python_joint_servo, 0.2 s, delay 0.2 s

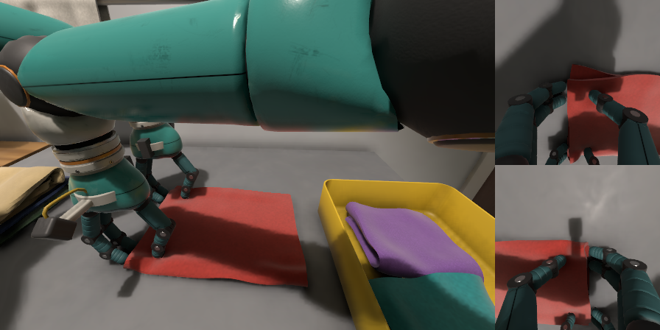R joints 82 -11 -69 50 63 -90 -15, 391 178 798, 0 -8 -100, 1 100 -8, 33, tips 0 -26 145, 12 25 146, -12 24 146. L joints 75 47 -77 77 -94 71 -45, 527 183 798, 0 -9 -100, 1 -100 9, 33, tips 0 25 145, 12 -25 146, -12 -25 146. Torso joints 480. Base. Head 4 30. Camera 197 6 1060, 87 6 -50, 7 -100 0
right.servo_j([1.430, -0.185, -1.198, 0.865, 1.097, -1.564, -0.268])
right.gripper.move(0.033)
right.move_thumb(0.000, -0.026, 0.145)
right.move_index(0.012, 0.025, 0.146)
right.move_middle(-0.012, 0.024, 0.146)
left.servo_j([1.310, 0.818, -1.339, 1.337, -1.648, 1.233, -0.780])
left.gripper.move(0.033)
left.move_thumb(0.000, 0.025, 0.145)
left.move_index(0.012, -0.025, 0.146)
left.move_middle(-0.012, -0.025, 0.146)
torso.move(0.480)
base.move(0.000, 0.000, 0.000)
head.move(0.069, 0.522)

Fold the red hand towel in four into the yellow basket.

right.servo_j([1.423, -0.173, -1.207, 0.883, 1.092, -1.576, -0.260])
right.gripper.move(0.000)
right.move_thumb(0.000, -0.009, 0.140)
right.move_index(0.012, 0.013, 0.143)
right.move_middle(-0.012, 0.012, 0.143)
left.servo_j([1.307, 0.811, -1.339, 1.340, -1.650, 1.223, -0.773])
left.gripper.move(0.005)
left.move_thumb(0.000, 0.010, 0.141)
left.move_index(0.012, -0.011, 0.144)
left.move_middle(-0.012, -0.011, 0.144)
